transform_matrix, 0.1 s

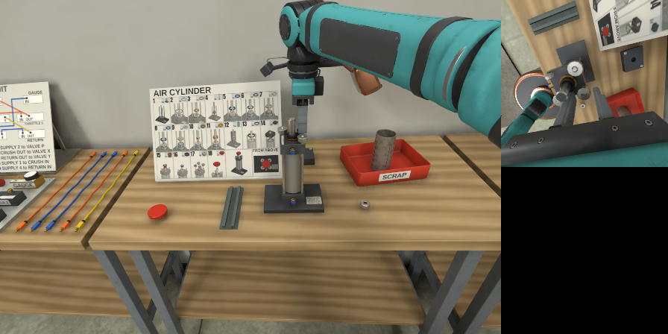R 596 106 224, 0 0 -100, 95 -32 0, 32. Base. Camera -18 317 539, 83 -10 -56, -17 -98 -9
matrix: 0.316 0.949 0.001 0.596 0.949 -0.316 0.001 0.106 0.002 0.001 -1.000 0.224; gripper: 0.032
base: 0.000 0.000 0.000

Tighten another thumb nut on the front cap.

matrix: -0.157 0.988 0.000 0.598 0.988 0.157 0.002 0.107 0.002 0.000 -1.000 0.224; gripper: 0.037
